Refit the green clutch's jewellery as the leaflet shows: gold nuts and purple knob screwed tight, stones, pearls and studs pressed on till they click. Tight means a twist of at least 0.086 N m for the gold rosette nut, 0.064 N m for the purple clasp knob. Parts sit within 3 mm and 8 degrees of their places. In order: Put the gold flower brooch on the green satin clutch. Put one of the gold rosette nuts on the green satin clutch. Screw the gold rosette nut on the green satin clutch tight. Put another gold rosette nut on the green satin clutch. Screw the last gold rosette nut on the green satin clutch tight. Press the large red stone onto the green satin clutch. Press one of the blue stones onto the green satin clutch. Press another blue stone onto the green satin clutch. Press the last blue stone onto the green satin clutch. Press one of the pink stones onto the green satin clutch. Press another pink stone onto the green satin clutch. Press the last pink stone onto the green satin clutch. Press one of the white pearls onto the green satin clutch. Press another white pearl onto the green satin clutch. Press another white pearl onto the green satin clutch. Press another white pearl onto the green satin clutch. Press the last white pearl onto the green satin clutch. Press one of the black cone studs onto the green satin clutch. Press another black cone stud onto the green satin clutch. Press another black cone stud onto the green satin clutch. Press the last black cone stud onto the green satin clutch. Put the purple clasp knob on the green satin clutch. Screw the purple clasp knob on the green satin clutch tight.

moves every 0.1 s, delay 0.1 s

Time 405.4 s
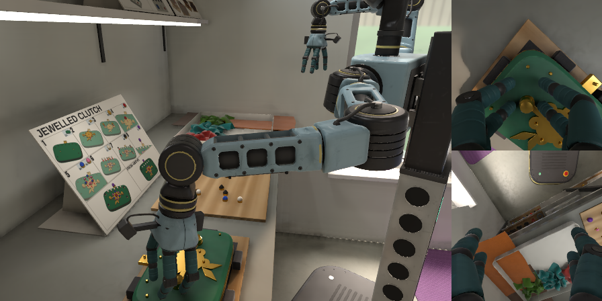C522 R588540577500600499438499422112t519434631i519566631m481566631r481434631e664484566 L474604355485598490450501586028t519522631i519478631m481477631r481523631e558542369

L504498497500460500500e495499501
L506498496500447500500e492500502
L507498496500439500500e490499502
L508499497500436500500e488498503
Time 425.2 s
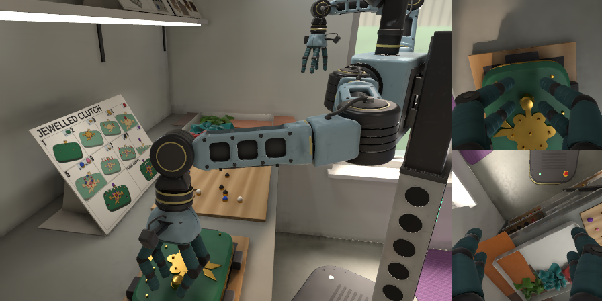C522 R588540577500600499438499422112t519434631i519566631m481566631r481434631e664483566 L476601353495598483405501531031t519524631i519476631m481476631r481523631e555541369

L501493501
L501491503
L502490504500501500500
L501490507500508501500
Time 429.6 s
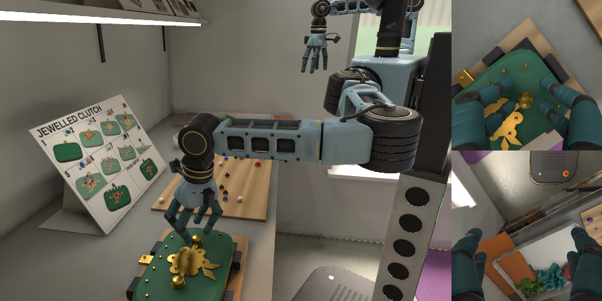C522 R588540577500600499438499422112t519434631i519566631m481566631r481434631e664485565 L481602389488598513577500564031t519524631i519476631m481477631r481523631e563543368

hold
hold
L501500500500502500500
L500501500500504500500
L500503500500506500500
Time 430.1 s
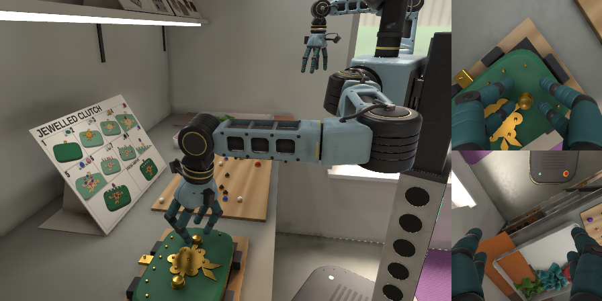C522 R588540577500600499438499422112t519434631i519566631m481566631r481434631e664485565 L481602389488598514577500564031t519524631i519476631m481477631r481523631e563543368

L500504501500506500500
L500504501
hold
hold
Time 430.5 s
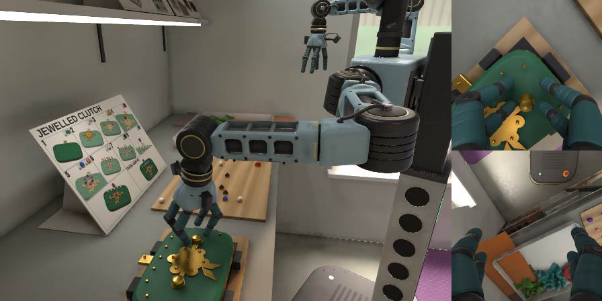C522 R588540577500600499438499422112t519434631i519566631m481566631r481434631e664485565 L481603389489598514581500559031t519524631i519476631m481477631r481523631e562543368

hold
L501501501t500496500i500505500m500504500r500496500
L500501501
Lt500496500r500496500
Lt500496500i500505500m500504500r500496500
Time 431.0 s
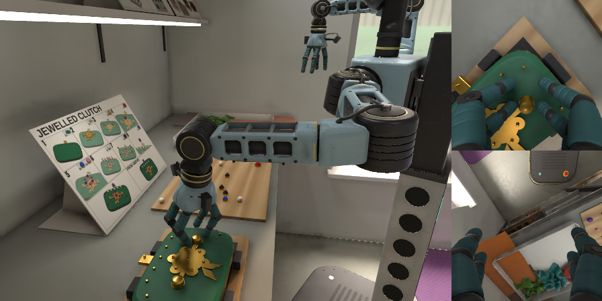C522 R588540577500600499438499422112t519434631i519566631m481566631r481434631e664485565 L481604390489598514581500559025t519521631i519479631m481479631r481521631e561543368

Lt500496500i500505500m500504500r500496500
Lt500496500m500504500r500496500
Lt500496500i500505500m500499500r500501500
Lt500496500i500505500r500501500
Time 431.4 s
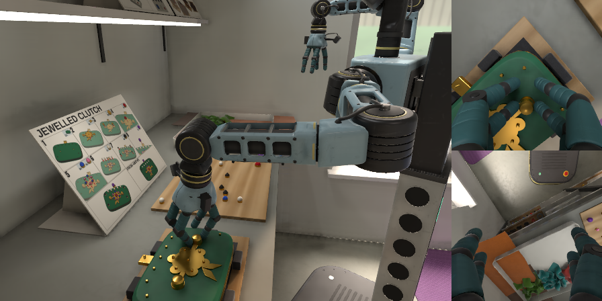C522 R588540577500600499438499422112t519434631i519566631m481566631r481434631e664485565 L481604390489598514581500559015t519516631i519485631m481482631r481518631e561543368

Lt500496500m500499500
Lt500496500i500505500
Lt500496500i500505500
Lt500496500i500505500
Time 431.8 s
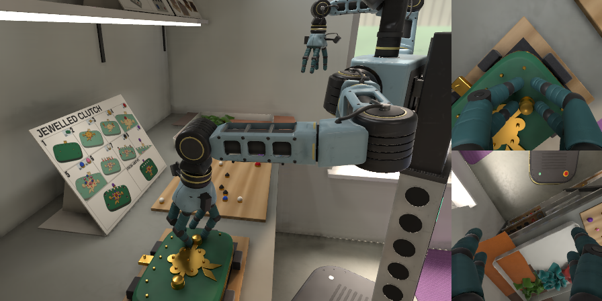C522 R588540577500600499438499422112t519434631i519566631m481566631r481434631e664485565 L481604390489598514581500559006t519512631i519489631m481481631r481519631e561543368

Lt500496500i500505500
Lt500495500
Lt500498499i500503498m500504499r500496499
Lt500492496i500513494m500514496r500486496
L502499500500503500500t500497500i500502500m500505500r500495500
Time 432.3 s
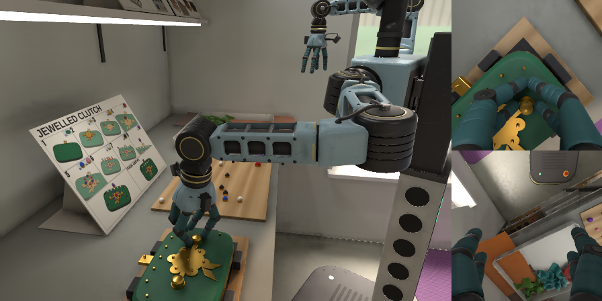C522 R588540577500600499438499422112t519434631i519566631m481566631r481434631e664485565 L481604390489598514581500559000t519507631i519494631m481482631r481518631e561543368

L502499501500508500500t500495498i500508497m500507498r500493498
L502499501500512500500t500488494i500518490m500517493r500483493
L502500501500514500500t500482489i500528482m500527486r500473486e498503501
L502500500500513500500i500528482m500527486
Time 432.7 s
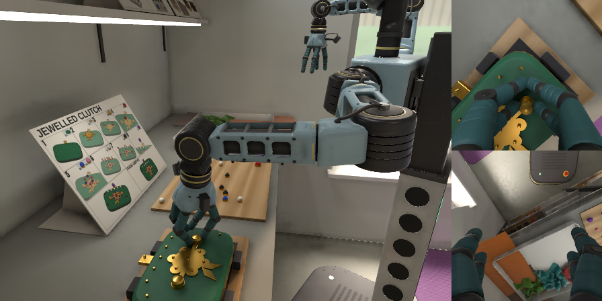C522 R588540577500600499438499422112t519434631i519566631m481566631r481434631e664485565 L481604390491598515586500552000t519505630i519495631m481484631r481516631e561543368

L502499500i500527482r500474486
hold
hold
hold
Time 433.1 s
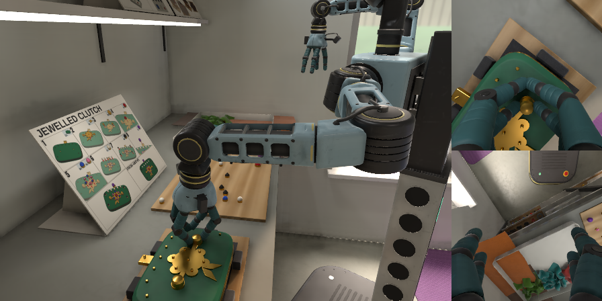C522 R588540577500600499438499422112t519434631i519566631m481566631r481434631e664483566 L481604390492598516590500544000t519505630i519495631m481484630r481516631e560544368

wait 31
L501499500500503501500
L501499500500505501500
L502499500500507501500
L502499500500507500500
L502499500500506500500
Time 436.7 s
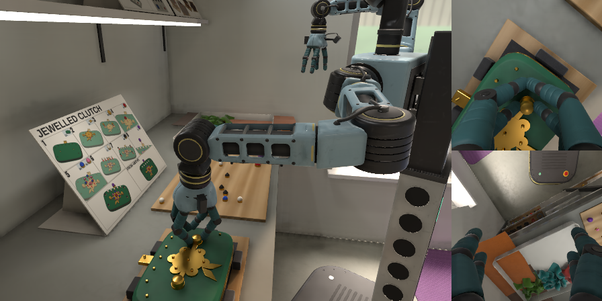C522 R588540577500600499438499422112t519434631i519566631m481566631r481434631e664483566 L481604390492598516592501540000t519505630i519495631m481485630r481516631e561544368

hold
hold
hold
hold
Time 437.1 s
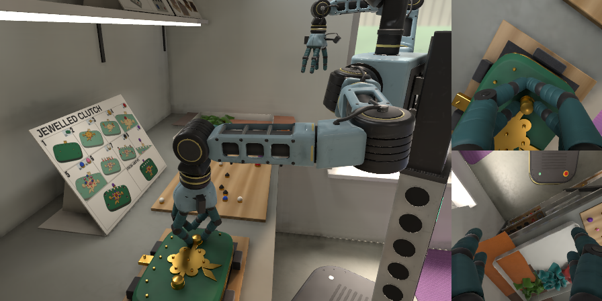C522 R588540577500600499438499422112t519434631i519566631m481566631r481434631e664483566 L482604390493598517593500536000t519505630i519495631m481484630r481516631e560544368

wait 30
Lt500486492i500524484m500524488r500476488
Lt500498497i500510493m500513494r500487494
Lt500512500i500490499m500498499r500501499
Lt500518501i500482500m500492500r500507500
Li500482502m500492501r500508501
Lm500493501r500507501
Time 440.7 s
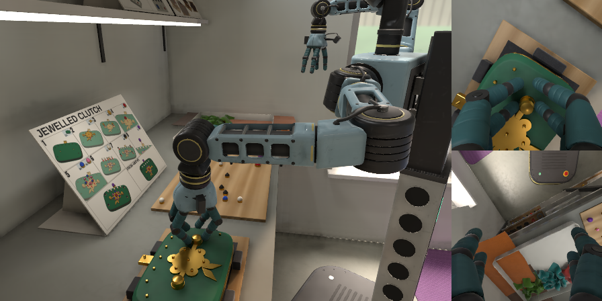C522 R588540577500600499438499422112t519434631i519566631m481566631r481434631e664483566 L482604390493598517593500536017t519518630i519485630m481480630r481520631e560544368

Lm500497501r500503501
hold
Li500499500r500499500
Lm500501500
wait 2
L501497500
L501493500
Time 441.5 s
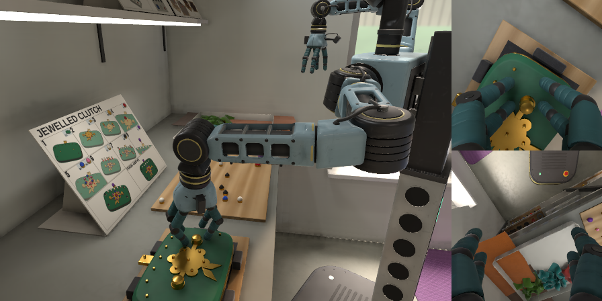C522 R588540577500600499438499422112t519434631i519566631m481566631r481434631e664483566 L482604390493598517594500535031t519524631i519477631m481476631r481524631e560544368

L502487500
L502481501
L502478501
L501480501
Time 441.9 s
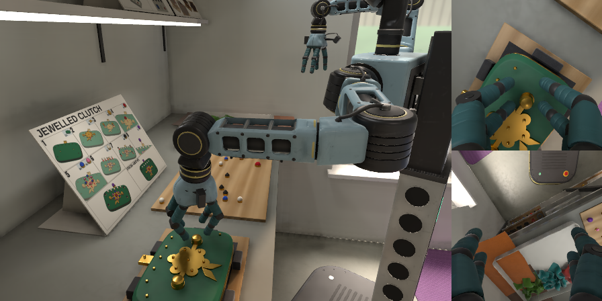C522 R588540577500600499438499422112t519434631i519566631m481566631r481434631e664483566 L482600390493598517594501535031t519524631i519477631m481476631r481524631e561543368

L501485500e499501500
L501491500
hold
hold
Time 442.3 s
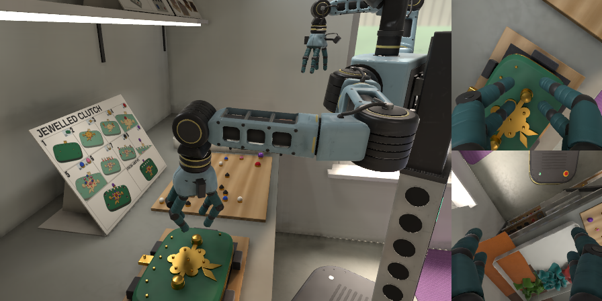C522 R588540577500600499438499422112t519434631i519566631m481566631r481434631e664484566 L482596390493598517594500535031t519524631i519477631m481476631r481524631e561543368

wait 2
Lt500505501i500495501m500495501r500505501
Lt500518503i500482503m500482503r500518503
Lt500529503i500467502m500467502r500533502
Lt500535499i500464499m500464499r500536499
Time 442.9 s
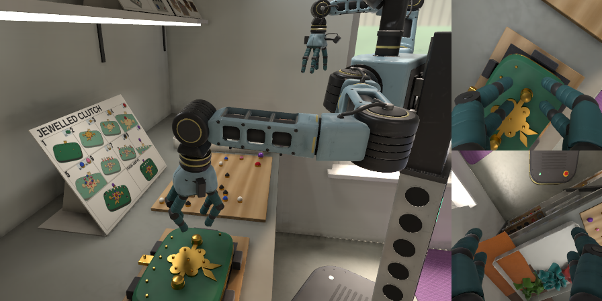C522 R588540577500600499438499422112t519434631i519566631m481566631r481434631e664484566 L482596390493598517594500535042t519530632i519471633m481471632r481529633e561543368

Lt500526497i500473497m500473497r500527497
Lm500485497
Li500493498
Lr500503499
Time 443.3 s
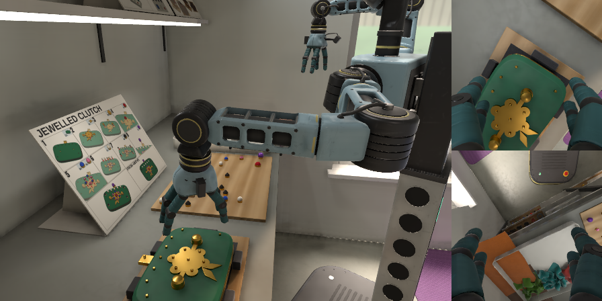C522 R588540577500600499438499422112t519434631i519566631m481566631r481434631e664484566 L482596390493598517594500535112t519565632i519437632m481437632r481563632e561543368

L501499501t500496500i500503500m500504500r500497500
L502499507t500488500i500511500m500511500r500489500
L504499515i500511500m500511500
L506500526500498500500t500489499i500510499m500510499r500490499
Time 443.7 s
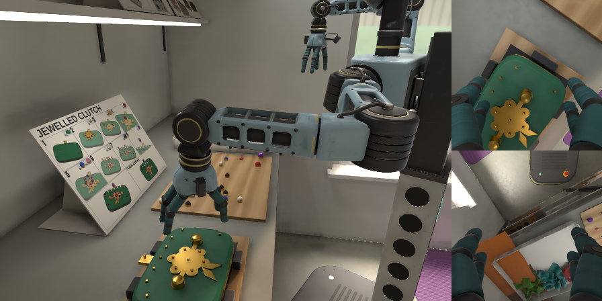C522 R588540577500600499438499422112t519434631i519566631m481566631r481434631e664484566 L482596391493598517594500535101t519558632i519441632m481441632r481559632e561543368

L508501536500495500500t500489499i500510499m500510499r500491499
L510502548500490500500t500488496i500510500m500511499r500490500e495501501
L512502557500486500500t500487488i500511493m500512492r500489494e491501502
L514501564500483500500t500483482i500512487m500513486r500489488e488500502
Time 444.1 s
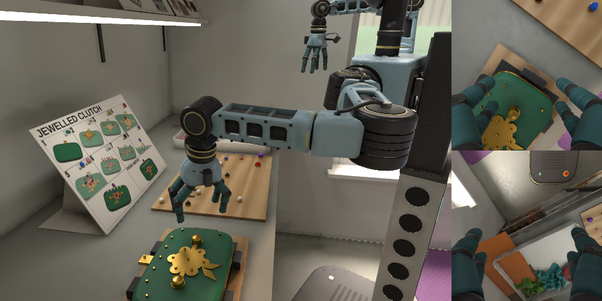C522 R588540577500600499438499422112t519434631i519566631m481566631r481434631e664484566 L484596403492598516591501541074t519543629i519453631m481454631r481547631e560542368

L516501566500481500500t500486485i500517482m500516483r500483482e482498504
L518503566500481499500t500490490i500514485m500513486r500486485e477497505
L519504566500481499500t500492495i500511489m500510490r500489489e471497507
L520504565501481499500t500498498i500509494m500508494r500491493e467497510
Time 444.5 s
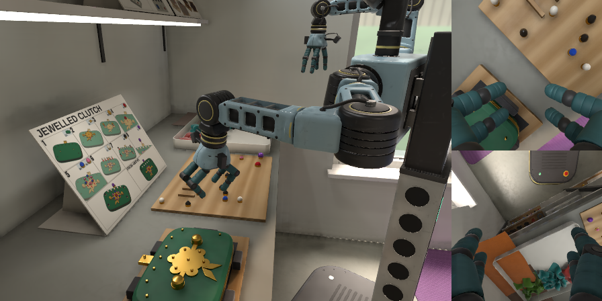C522 R588540577500600499438499422112t519434631i519566631m481566631r481434631e664484566 L489597424489599513580501559039t519526611i519471614m481471614r481530615e555542369

L521503565501481500500t500498498i500502497m500502497e461497515
L522502565501481500500t500498499i500502498m500502498r500498498e456496519
L522502564500481500500i500502499m500502499r500498499e450495525
L523503563500480500500t500497499i500503499m500502499r500495498e448495531
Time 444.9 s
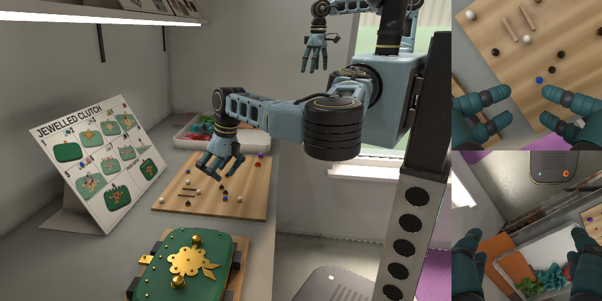C522 R588540577500600499438499422112t519434631i519566631m481566631r481434631e664483566 L495598445487599510566501575031t519523609i519476609m481476609r481523610e543541373

L523503561501480500500t500499500i500502500m500502500r500499500e447495537
L525503561501480500500e447495544
L526503561501481499500r500501500e448495552
L527504561501481499500t500501500e449495559
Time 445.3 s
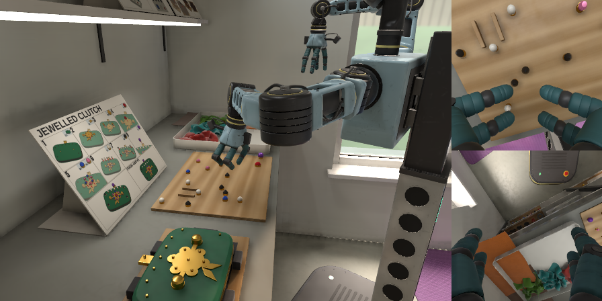C522 R588540578500600500438499422112t519434631i519566631m481566631r481434631e664484566 L502600465485599506548501588027t519521609i519478609m481478609r481522609e526539385

L527505560501481499500
L528507560501481499500
L529509560501481499500
L529512560501481500500
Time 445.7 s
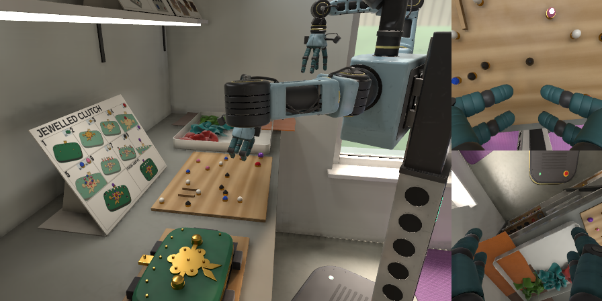C522 R588540578500600500438499422112t519434631i519566631m481566631r481434631e664484566 L510602485485599503528501596028t519522609i519478609m481478609r481522609e510538405

L529516559500481500500
L527519552501482500500
L524522543501485500500
L518523529501490500500
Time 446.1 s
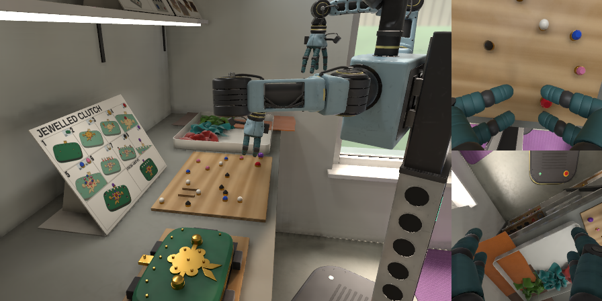C522 R588540578500600499438499422112t519434631i519566631m481566631r481434631e664484565 L519607503485599499507502600028t519522609i519478609m481478609r481522609e503540430

L512522517
L506516508
hold
hold
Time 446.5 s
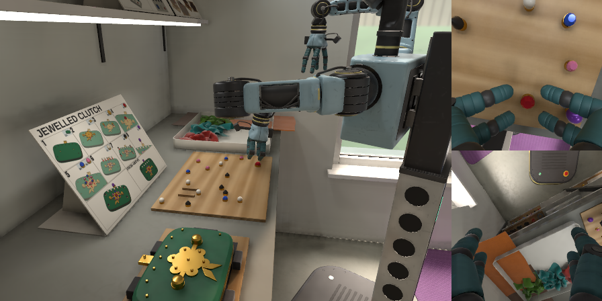C522 R589540578500600499438499422112t519434631i519566631m481566631r481434631e664484565 L523613509485599499501502600028t519522609i519478609m481478609r481522609e503543441

L500500499501500500500
hold
hold
L500501499
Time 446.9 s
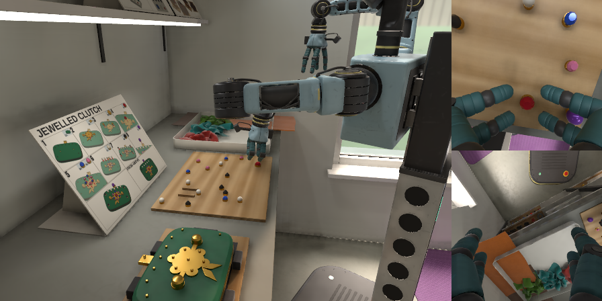C522 R589540578500600499438499422112t519434631i519566631m481566631r481434631e664484566 L523614510485599499501501600028t519522609i519478609m481478609r481522609e503544441

L500504499
L499507500
L498509500
L498509500
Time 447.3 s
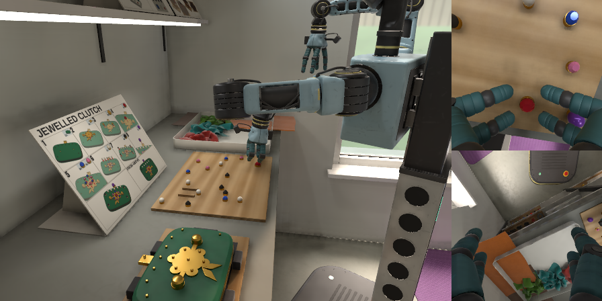C522 R589540578500600499438499422112t519434631i519566631m481566631r481434631e664484566 L523615510485599499501501600028t519522609i519478609m481478609r481522609e503544440

L499510499
L500508499
L501507499
hold
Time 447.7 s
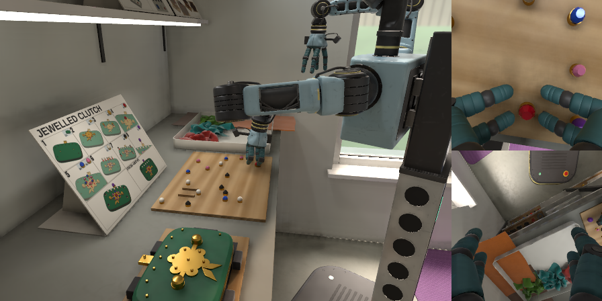C522 R588540578500600499438499422112t519434631i519566631m481566631r481434631e664484566 L522618510485599499501501600028t519522609i519478609m481478609r481522609e503546441

hold
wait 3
L500500499
L500500498
hold
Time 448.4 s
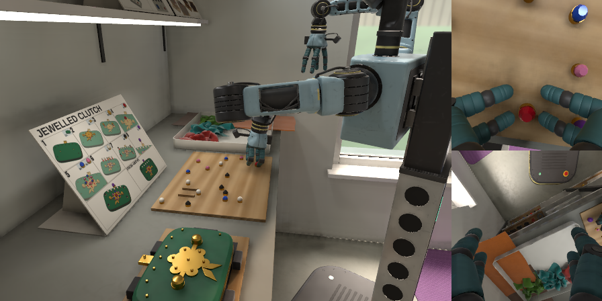C522 R588540578500600499438499422112t519434631i519566631m481566631r481434631e664484566 L523619510485599499501501600028t519522609i519478609m481478609r481522609e503546441

hold
hold
L501499500t500495500i500505500m500505500r500495500
L501498501
Lt500495500i500505500m500505500r500495500
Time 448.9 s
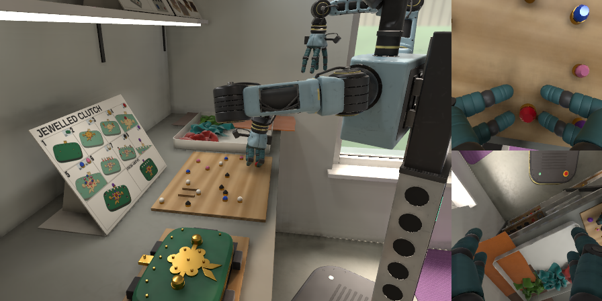C522 R588540578500600499438499422112t519434631i519566631m481566631r481434631e664484566 L523619509485599499501501600026t519521609i519479609m481479609r481521609e503546441

Lt500495500i500505500m500505500r500495500
Lt500495500i500505500m500505500r500495500
Lt500495500i500505500m500505500r500495500
Lt500495500i500505500m500505500r500495500
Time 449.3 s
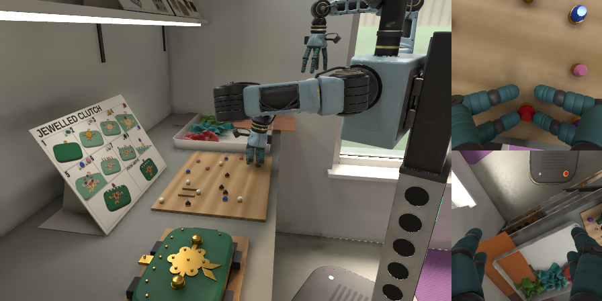C522 R588540578500600499438499422112t519434631i519566631m481566631r481434631e664484566 L523619510485599499501501600013t519514609i519485609m481485609r481515609e503546441

Lt500495500i500505500m500500499r500501500
Lt500495500i500505500m500500499
Lt500495500i500505500
Lt500496500i500505500
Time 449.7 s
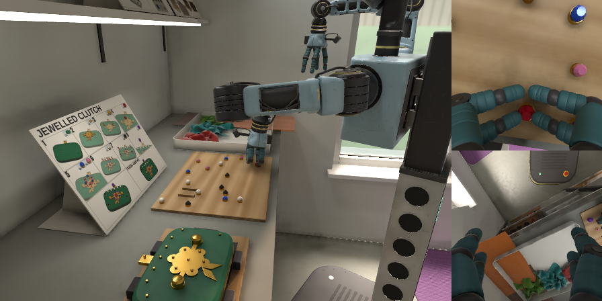C522 R589540578500600499438499422112t519434631i519566631m481566631r481434631e664484566 L523619510485599499501501600001t519508609i519491609m481486609r481514609e503546441

Lt500500499i500501498m500503498r500497498
Lt500500498i500502497m500505498r500495498
Lm500505498r500495498
Lt500498499i500503498m500505498r500494498
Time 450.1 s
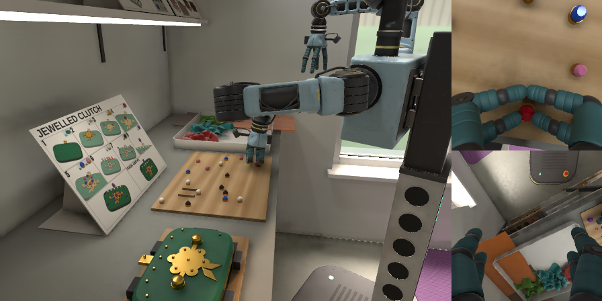C522 R588540578500600499438499422112t519434631i519566631m481566631r481434631e664484566 L523619510485599499501501600000t519507608i519493609m481487609r481514609e503546441

hold
L501499499
L501497499r500495497
L501494499
L500491499i500503498
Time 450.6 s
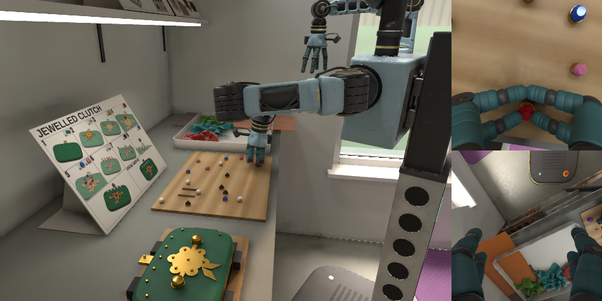C522 R588540578500600499438499422112t519434631i519566631m481566631r481434631e664484566 L523618510485599499501501600000t519506608i519493608m481486610r481513609e503546441

L500491499
hold
hold
hold
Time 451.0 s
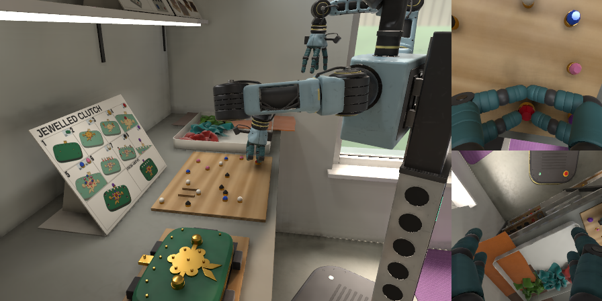C522 R589540578500600499438499422112t519434631i519566631m481566631r481434631e664484566 L523616510485599500501501600000t519506608i519493608m481486610r481513609e503545440

hold
L500496498
L498492496
L496488491e499491490
L494486485
L492486477500499500500
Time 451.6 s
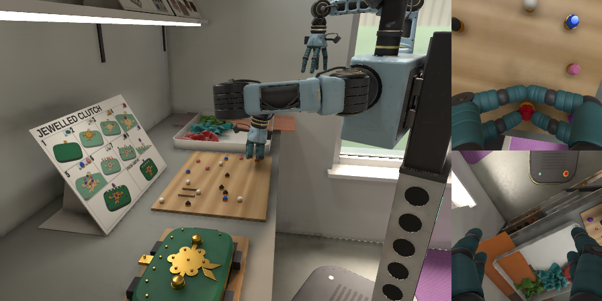C522 R588540578500600499438499422112t519434631i519566631m481566631r481434631e664484566 L522614509485599499501501600000t519506608i519493608m481486610r481513609e503544439

L489486471
L486487464500498500500
L484487459500497500500
L482488456500497500500
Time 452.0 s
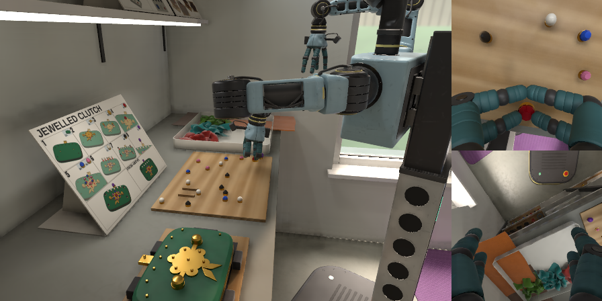C522 R588540578500600499438499422112t519434631i519566631m481566631r481434631e664483566 L519610501485599500500500600000t519506608i519493608m481486610r481513609e503541429

L481489455499496500500
L481490454499496500500
L482490454499496500500
L482491453499496500500
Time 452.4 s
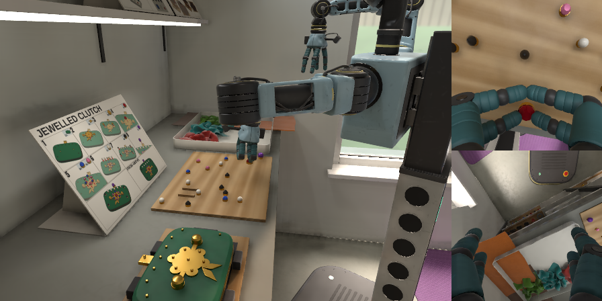C522 R588540578500600499438499422112t519434631i519566631m481566631r481434631e664483566 L512606486485599500496500600000t519506608i519493608m481486610r481513609e507539412

L482492453499496500500
L483492452499496500500
L484493452499497500500
L484493453499497500500
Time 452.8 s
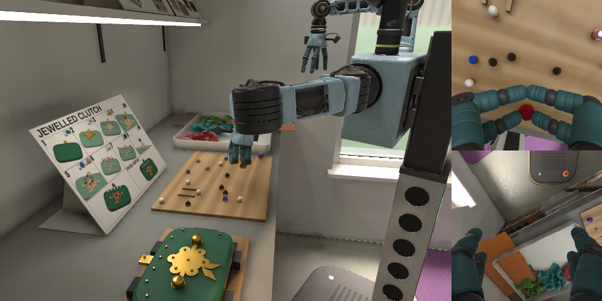C522 R588540578500600499438499422112t519434631i519566631m481566631r481434631e664483566 L506603471486599499491500600000t519506608i519493608m481486610r481513609e515539396

L483494453499496500500
L483494453500496500500e537504467
L483494453500496500500e539505471
L485494453500496500500e538506474
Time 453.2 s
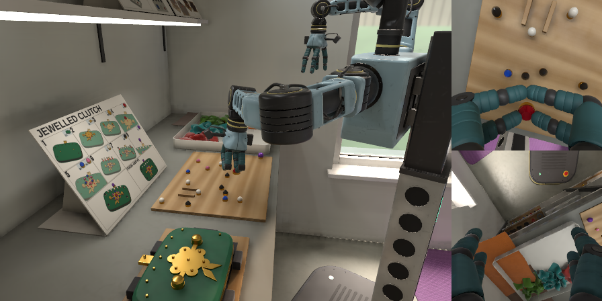C522 R588540578500600499438499422112t519434631i519566631m481566631r481434631e664483566 L501601456486599498488500599000t519506608i519493608m481487610r481513609e527539383

L485493453499496500500e537504478
L485494452499496500500
L484495452499496501500
L485496452499497501500
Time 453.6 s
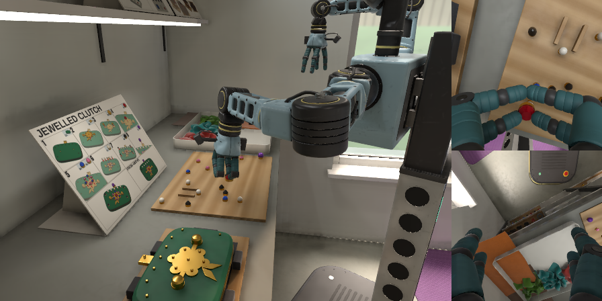C522 R588540577500600499438499422112t519434631i519566631m481566631r481434631e664484566 L495599440486599498483500599000t519506608i519493608m481487610r481513609e540540375

L485496451499497501500
L487495451499496500500e528503490
L488495451500496500500e526503492
L488495451500496500500e523504494
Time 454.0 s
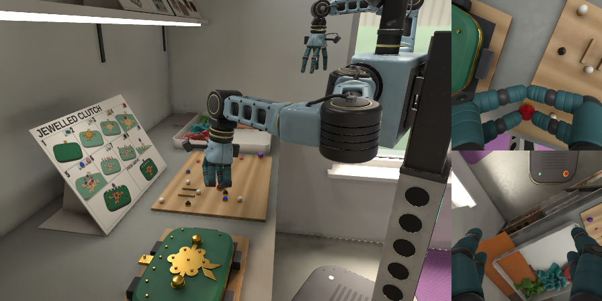C522 R588540578500600499438499422112t519434631i519566631m481566631r481434631e664483566 L490598425486599497480500598000t519506608i519493608m481487610r481513609e550541371

L488496451500496500500e521502495
L488496450499496501500e517501497
L488497451499496501500e515501497
L489497451499496501500e512501498
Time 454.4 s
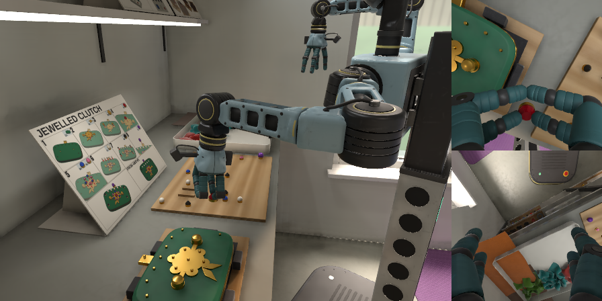C522 R588540577500600499438499422112t519434631i519566631m481566631r481434631e664483566 L486597409487599497476500597000t519506608i519493608m481487610r481513609e557542369

L489498451499496500500e510501498
L489498451499496500500e506500499
L489500451e503500500
Re500500500 L489501452499497501500e501500500
